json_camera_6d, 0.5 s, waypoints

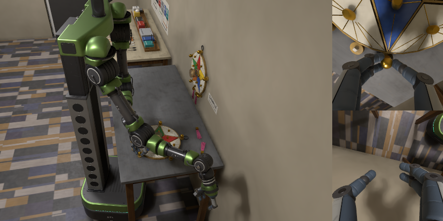R 198 451 1351, -4 77 64, -53 -56 64, 46, tips 0 -32 146, 12 31 146, -12 31 147. L -159 257 1670, -4 77 64, 79 42 -45, 14, tips 0 16 145, 12 -15 146, -12 -15 146. Base. Camera 2110, 4 -77 -64
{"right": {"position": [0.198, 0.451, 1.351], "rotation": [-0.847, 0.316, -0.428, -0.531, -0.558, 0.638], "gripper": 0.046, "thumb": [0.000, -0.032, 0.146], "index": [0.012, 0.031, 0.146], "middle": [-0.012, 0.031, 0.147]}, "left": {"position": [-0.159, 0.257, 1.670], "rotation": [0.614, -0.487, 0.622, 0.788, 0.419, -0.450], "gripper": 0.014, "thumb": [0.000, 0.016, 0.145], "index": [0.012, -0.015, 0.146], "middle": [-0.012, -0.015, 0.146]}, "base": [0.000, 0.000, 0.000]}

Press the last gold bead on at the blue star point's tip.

{"right": {"position": [0.197, 0.451, 1.351], "rotation": [-0.847, 0.316, -0.428, -0.531, -0.558, 0.638], "gripper": 0.046, "thumb": [0.000, -0.031, 0.145], "index": [0.012, 0.031, 0.146], "middle": [-0.012, 0.031, 0.147]}, "left": {"position": [-0.159, 0.261, 1.673], "rotation": [0.614, -0.487, 0.622, 0.788, 0.420, -0.449], "gripper": 0.000, "thumb": [0.000, 0.004, 0.141], "index": [0.012, -0.004, 0.142], "middle": [-0.012, -0.005, 0.142]}, "base": [0.000, 0.000, 0.000]}
